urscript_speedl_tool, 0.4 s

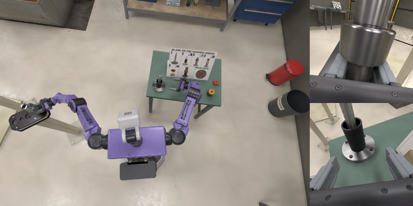R 211 1333 608, -83 47 31, 35 0 94, 94. L -911 1240 322, -87 3 -49, -49 1 87, 48. Base. Camera 1448, 3 95 30, 100 -3 0

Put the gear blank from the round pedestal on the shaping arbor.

speedl(in_tool([0.000, 0.000, 0.000, 0.00, 0.00, 0.00]), a=5) # right
rq_move(0) # right
speedl(in_tool([0.131, -0.135, -0.044, 0.40, 0.00, 0.00]), a=5) # left
rq_move(153) # left
set_base([0.000, 0.000, 0.000])
